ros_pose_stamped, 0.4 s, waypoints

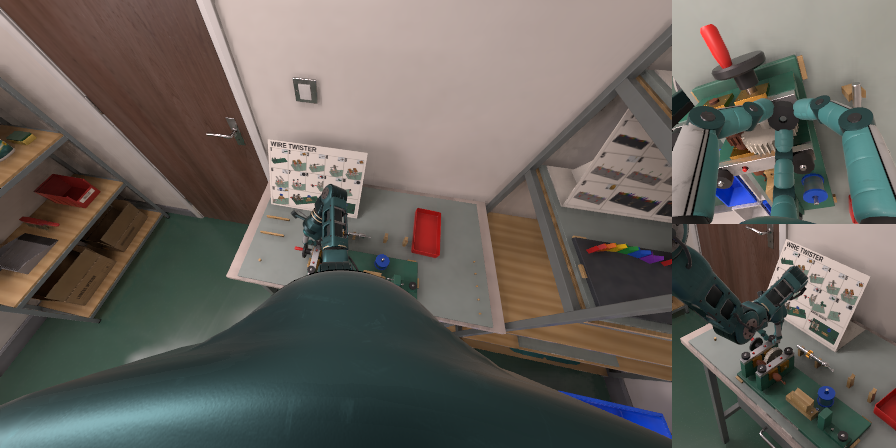R 471 96 126, 0 0 -100, 57 -82 0, 21, tips 0 -20 152, 16 9 151, -16 9 151. Base. Camera 99 4 912, 50 3 -87, 7 -100 0
pose: {position: {x: 0.4708, y: 0.0957, z: 0.1259}, orientation: {x: -0.954, y: -0.299, z: 0.002, w: 0.002}}
gripper: {position: 0.0208}
thumb: {thumb_x: 0.0000, thumb_y: -0.0196, thumb_z: 0.1516}
index: {index_x: 0.0161, index_y: 0.0093, index_z: 0.1514}
middle: {middle_x: -0.0155, middle_y: 0.0090, middle_z: 0.1511}
base: {forward: 0.0000, left: 0.0000, turn_left: 0.000}

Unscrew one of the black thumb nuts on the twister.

pose: {position: {x: 0.4695, y: 0.0966, z: 0.1286}, orientation: {x: -0.955, y: -0.297, z: 0.003, w: 0.000}}
gripper: {position: 0.0233}
thumb: {thumb_x: 0.0000, thumb_y: -0.0208, thumb_z: 0.1517}
index: {index_x: 0.0178, index_y: 0.0097, index_z: 0.1514}
middle: {middle_x: -0.0172, middle_y: 0.0094, middle_z: 0.1511}
base: {forward: -0.0001, left: 0.0000, turn_left: 0.000}
